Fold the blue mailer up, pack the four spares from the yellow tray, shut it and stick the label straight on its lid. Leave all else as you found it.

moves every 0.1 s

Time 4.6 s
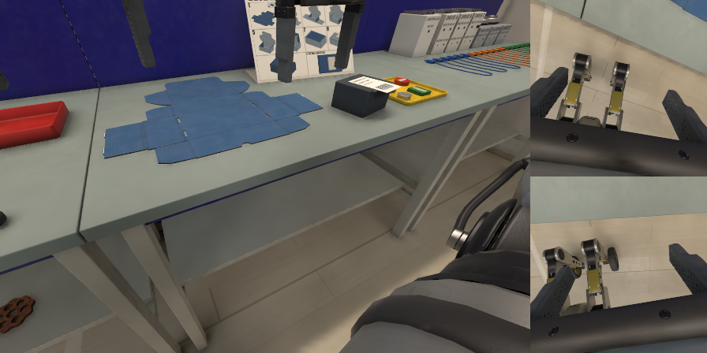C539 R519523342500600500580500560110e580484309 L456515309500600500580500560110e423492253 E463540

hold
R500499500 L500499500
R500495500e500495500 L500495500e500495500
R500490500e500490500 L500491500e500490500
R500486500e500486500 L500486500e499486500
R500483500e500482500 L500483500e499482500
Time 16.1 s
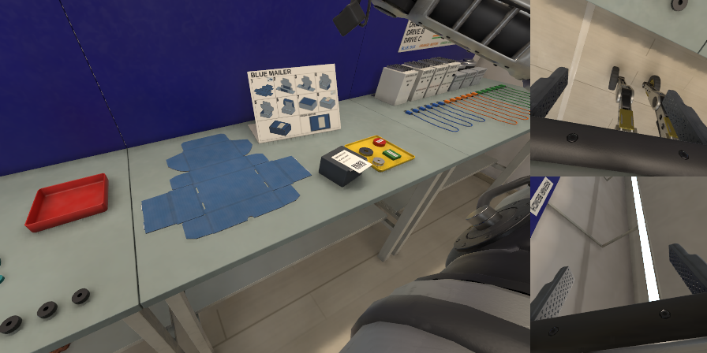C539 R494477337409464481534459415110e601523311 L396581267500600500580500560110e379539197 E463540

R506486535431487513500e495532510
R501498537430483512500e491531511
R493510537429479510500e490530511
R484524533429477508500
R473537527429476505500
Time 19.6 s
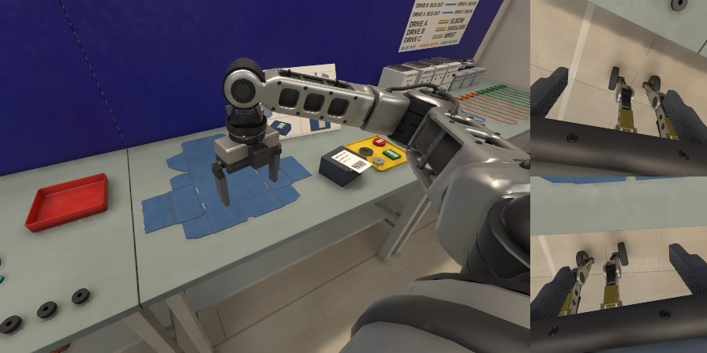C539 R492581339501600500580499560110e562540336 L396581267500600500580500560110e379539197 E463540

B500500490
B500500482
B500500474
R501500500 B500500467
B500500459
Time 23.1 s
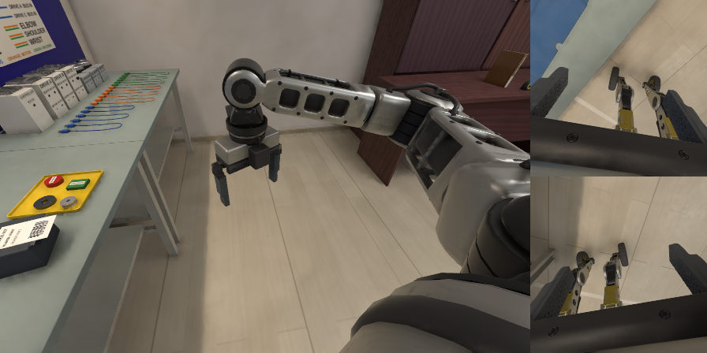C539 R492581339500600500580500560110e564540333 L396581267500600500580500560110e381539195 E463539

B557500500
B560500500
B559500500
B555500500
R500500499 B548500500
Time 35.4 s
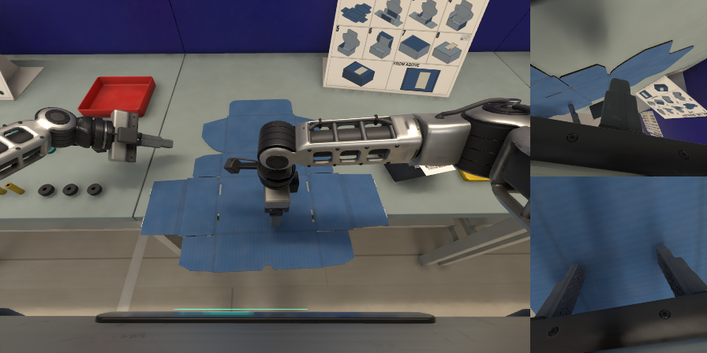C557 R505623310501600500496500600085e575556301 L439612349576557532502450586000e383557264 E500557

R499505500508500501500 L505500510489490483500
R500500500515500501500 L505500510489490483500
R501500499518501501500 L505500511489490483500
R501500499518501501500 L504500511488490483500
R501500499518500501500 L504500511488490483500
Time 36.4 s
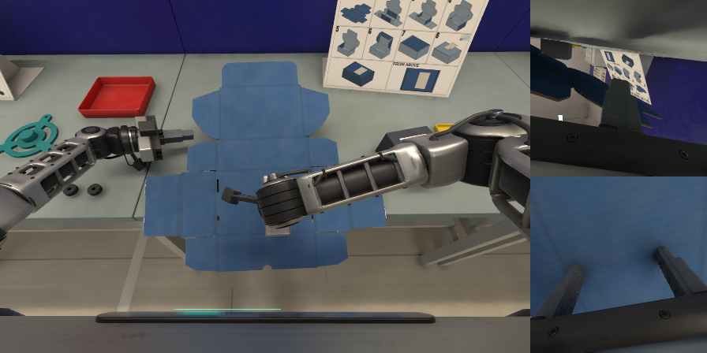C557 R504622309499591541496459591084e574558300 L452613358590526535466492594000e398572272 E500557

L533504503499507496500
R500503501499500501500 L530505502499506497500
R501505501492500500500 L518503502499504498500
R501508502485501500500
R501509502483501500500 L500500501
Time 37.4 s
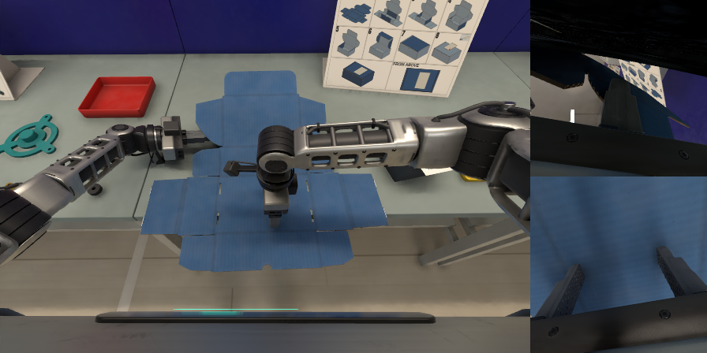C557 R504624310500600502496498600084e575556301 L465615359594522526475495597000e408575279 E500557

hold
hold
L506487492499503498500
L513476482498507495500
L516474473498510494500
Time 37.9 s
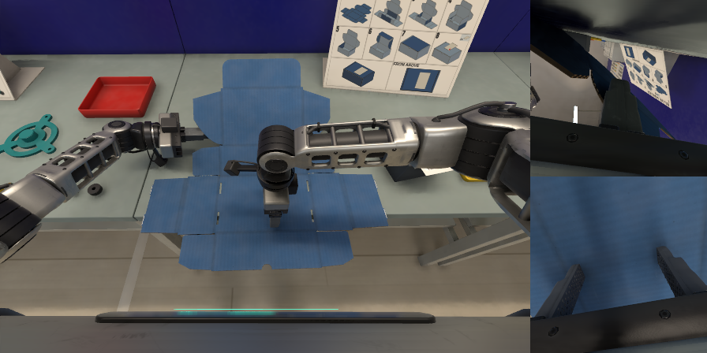C557 R505625310500600502496498600084e575556301 L466609356596519522478496597000e405574277 E500557

L516478468499511494500
L515482466500510494500e487499488
Re499501500 L513485464501510495500
L512489462503510496500
L510492465504510497500
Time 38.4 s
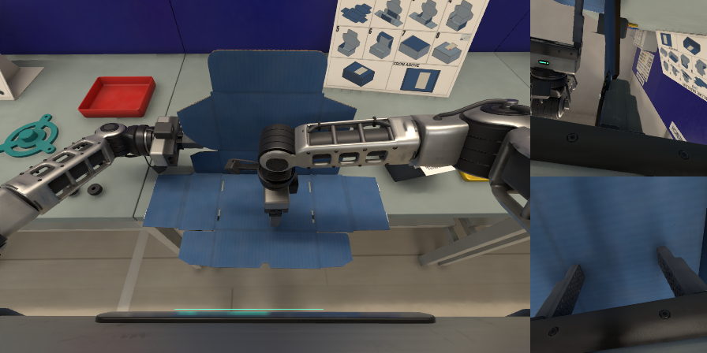C557 R505624310500600502497498600085e575555301 L471599338599510506495495600000e397573269 E500557

L504497478
L501501495
R501508498 L499504513498498500500
L497507527496495501500
L496510532496493503500
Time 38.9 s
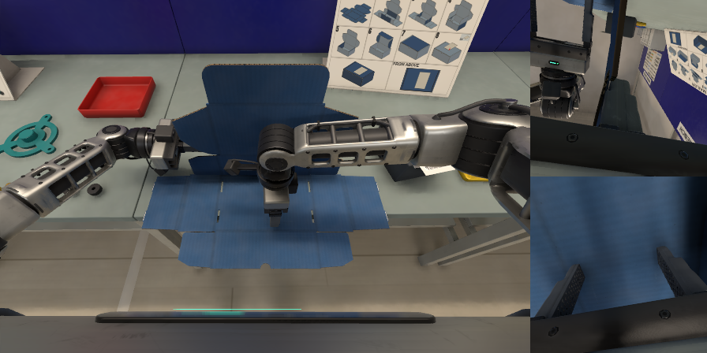C557 R504625310500600501496499600085e575555302 L472600339599509505496496600000e398573270 E500557

L495512532497492504500
L493516531499491505500
R502506498 L492519530500490506500
R507495500500500501500 L492523527501491506500
R515484502500500503500 L493524522501492505500
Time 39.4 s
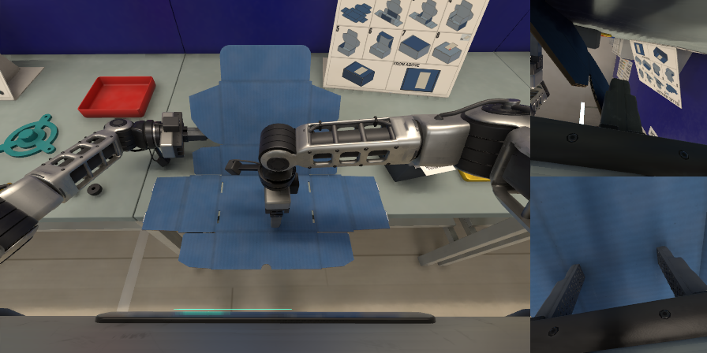C557 R506624310500600500496500600085e576555301 L468609355596518520480497598000e405574277 E500557

R530484507500500506500 L497515512501495503500
R544493509500500509500
R550498510500500510500
R551498509499500510500
R550498509499500510500
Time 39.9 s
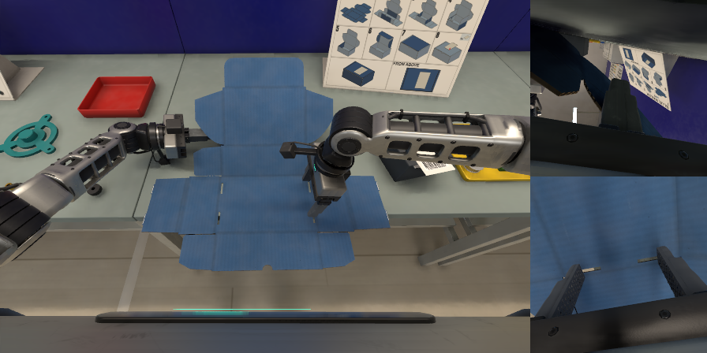C557 R529619314484599500496500600085e603549288 L467613358595521524476495597000e407575278 E500557

R549498510500500510500
R549499510500500510500
R546500509499500509500e525486470
R533509506499500506500
R517519504500500504500
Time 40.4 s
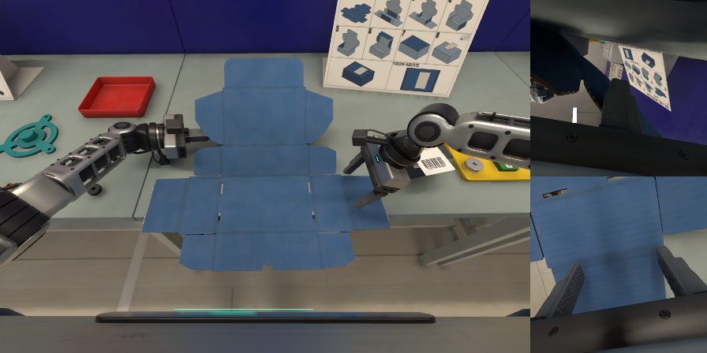C557 R553620319467594499496500600085e618543272 L467613358595521524476495597000e407575278 E500557

R507520501
R502514500
R501510499
hold
hold
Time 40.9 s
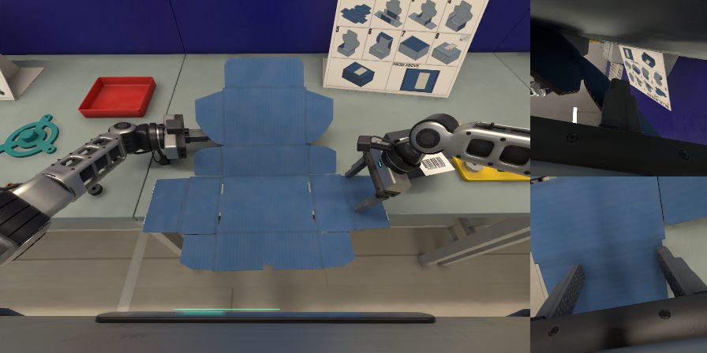C557 R555624320465594499496500600084e618545271 L468613358595521524476495597000e408575278 E500557

L500501501
L501499500
L506487491499505498500
L512476481498510495500e489494498
L512475474499511494500
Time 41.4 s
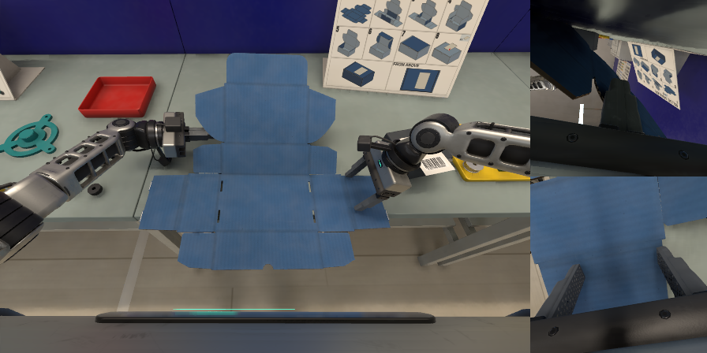C557 R555624320465594499496500600084e618545271 L470607354597517517483497599000e405573278 E500557

L510479469499511494500
L508483465501511495500
L507488463505510496500
L506494465511509499500
L506500470517509502500
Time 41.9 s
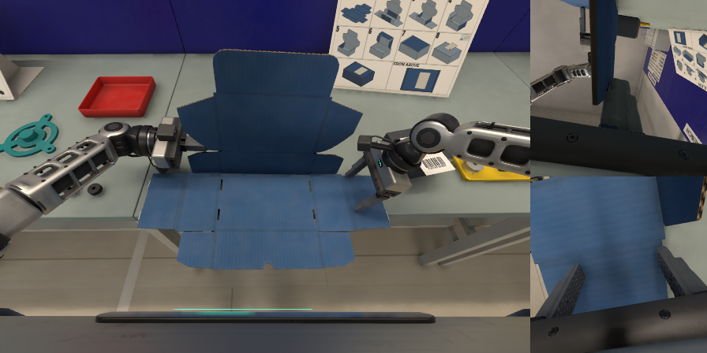C557 R555624320465594499496500600084e619545271 L474599335599510500501490599000e398573269 E500557

L505504477520509504500
L505507482520508505500
L505508485520508506500
L505508488520508507500e495495499
L505509490519508509500
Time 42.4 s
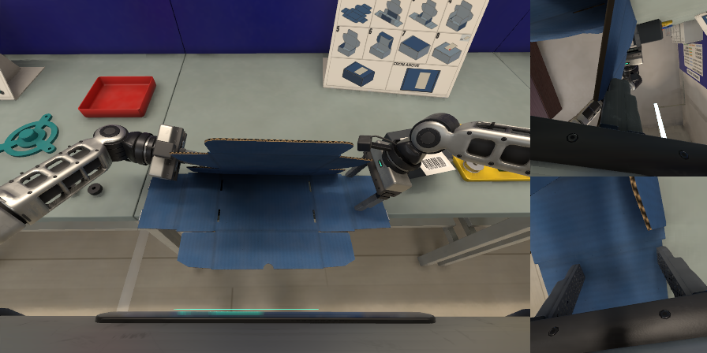C557 R555624320465594499496500600084e619545271 L474601325597521490519454587000e394572265 E500557

L505509491519508510500
L505510493518508510500
L504509496518508511500
L502509497518508512500
R501510499 L501509498517508511500
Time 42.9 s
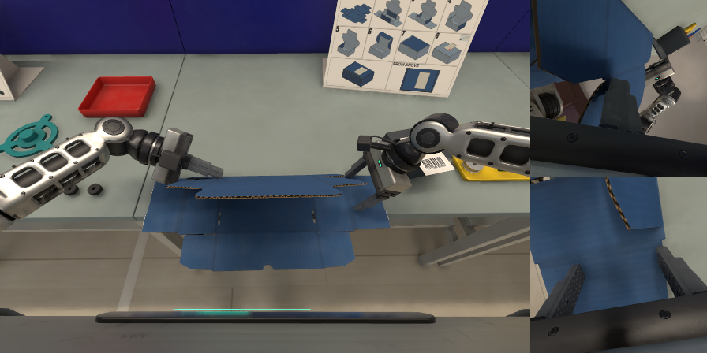C557 R555624320465594499496500600084e618545272 L476605321590541487539435565000e392569266 E500557

L501509500516509511500
L501509501516510511500
L501508501517510511500
L501509501516510511500
L501509502515510511500
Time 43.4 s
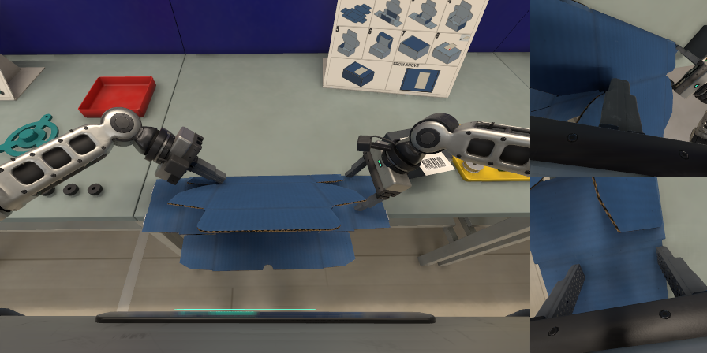C557 R555624320465594499496500600084e618545272 L476609320575565489565430530000e391566269 E500557

L501510501515510512500
L501511502515510513500
L501512501513509513500
L500510500508506508500
hold
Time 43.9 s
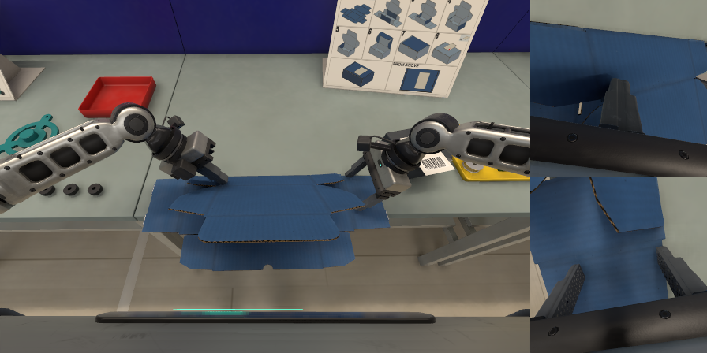C557 R555624320465594499496500600084e618545272 L477612320560580496580440501000e392564273 E500557

hold
L500507500499499501500
hold
hold
hold
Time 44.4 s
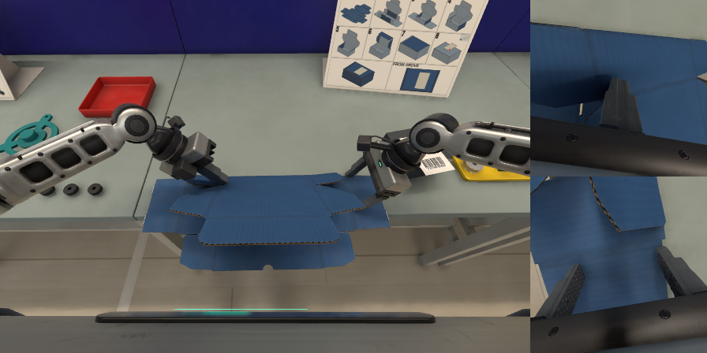C557 R555624320465594499496500600084e618545272 L477612320559580497581441501000e392564273 E500557

hold
hold
hold
hold
L500509495500499505500
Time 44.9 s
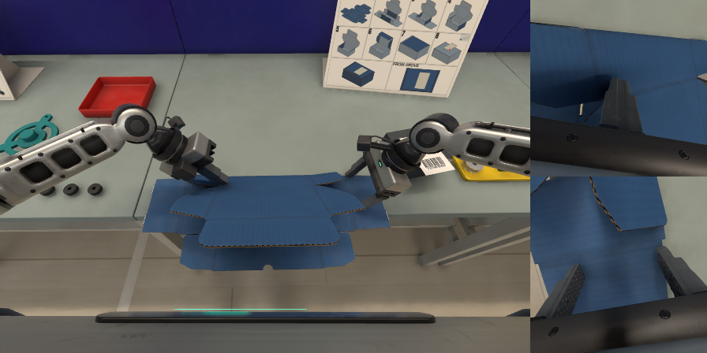C557 R555624320465594499496500600084e618545272 L477612320559580496581441501000e392564273 E500557

L500512491501498508500
L500515491501498508500
L499517493500499507500
L499518494499499505500
L499518494498499504500
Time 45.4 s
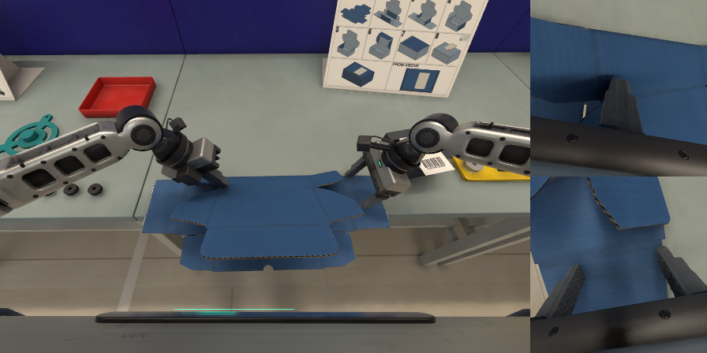C557 R555624320465594499496500600084e618545272 L477613319551586503586449501000e392564273 E500557

L499518493
L499518493
L499518493
L499518493e502502501
L499518493497501503500
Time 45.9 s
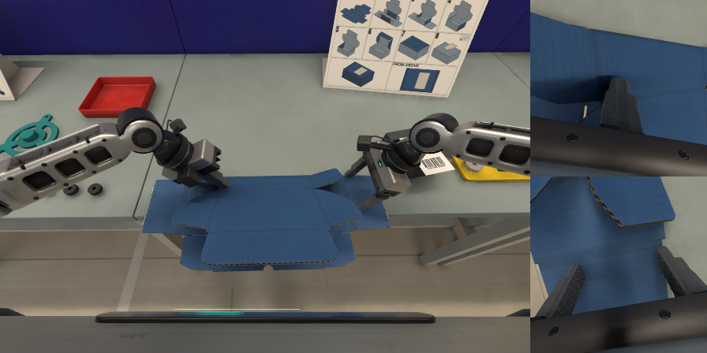C557 R555624320465594499496500600084e618545272 L477614319550586504586449501000e392564273 E500557

L499519493
L499519493
L499520494496500503500
L499520494
L499520494
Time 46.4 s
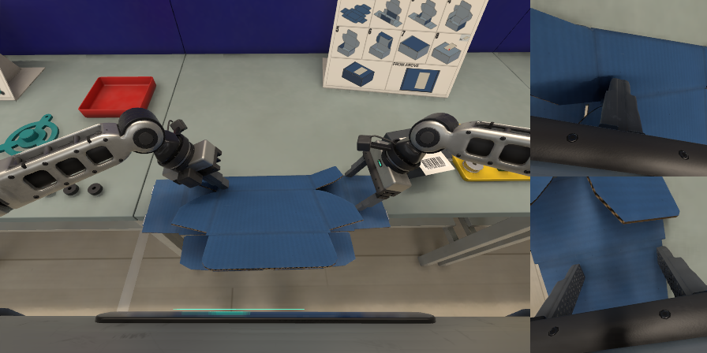C557 R555624320465594499496499600084e618545272 L477615319550587503587450501000e392564274 E500557

L499520494497500503500
hold
L499521495497500504500
hold
L499521495
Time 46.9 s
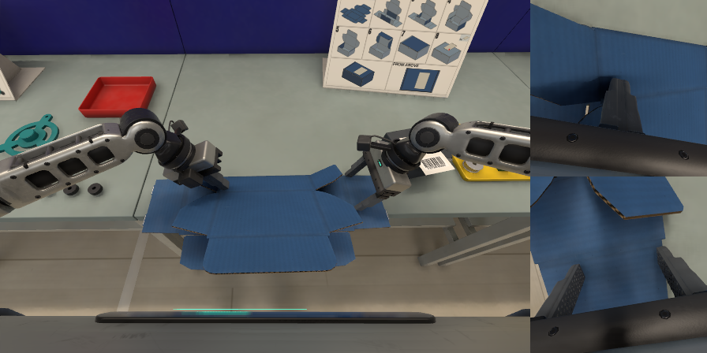C557 R555624321465594499496499600084e618545272 L477615319549587503587451501000e392564274 E500557

L499521495
L499522495
hold
L499522495
hold
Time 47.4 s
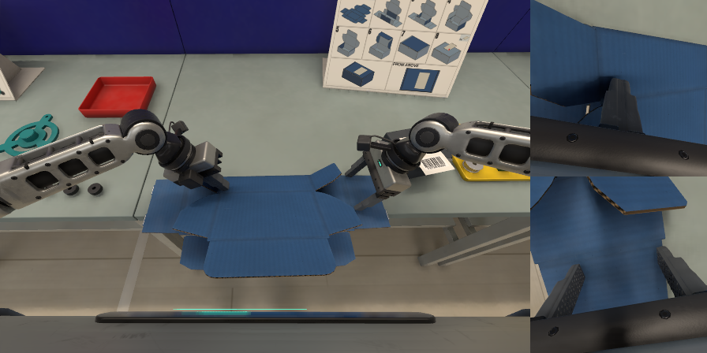C557 R555624321465594499496499600084e618545272 L477615319549587503587451501000e392564274 E500557

L499523496498500504500
hold
L499523496
L499524496
L499524496
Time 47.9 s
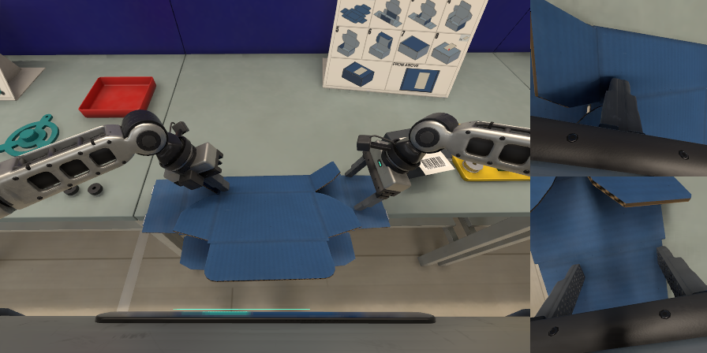C557 R555624321465594499496499600084e618545272 L477616318548588503588452500000e393564274 E500557

L499524496
L499524496497499504500
L499525497
hold
hold
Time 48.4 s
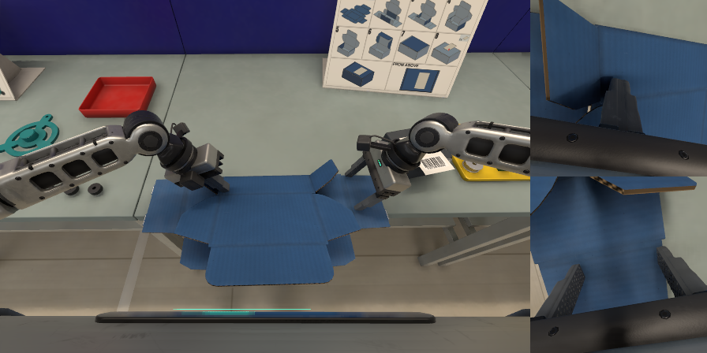C557 R555624321465594499496499600084e618545272 L477617318548588502588452501000e393564274 E500557

hold
hold
hold
hold
hold
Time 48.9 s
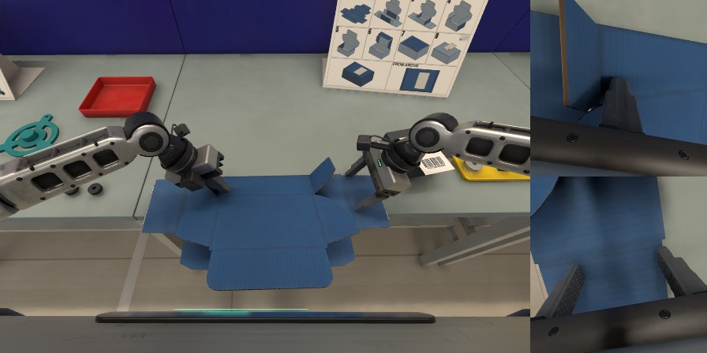C557 R555624321465594499496499600084e618545272 L477617318547588502588453501000e393565274 E500557

hold
hold
hold
hold
hold
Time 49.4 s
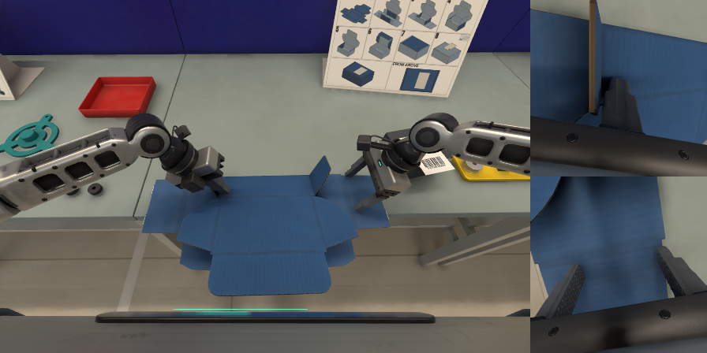C557 R555624321465594499496499600084e618545272 L477618317547588501588453501000e393565274 E500557

hold
hold
hold
hold
hold
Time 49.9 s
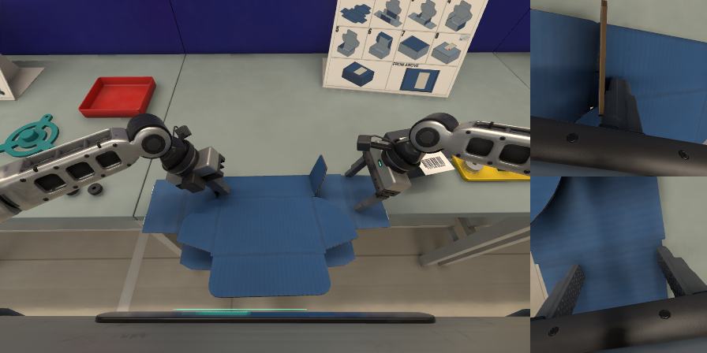C557 R555624321465594499496499600084e618545272 L477618317546589501589454501000e393565274 E500557

hold
hold
hold
hold
hold
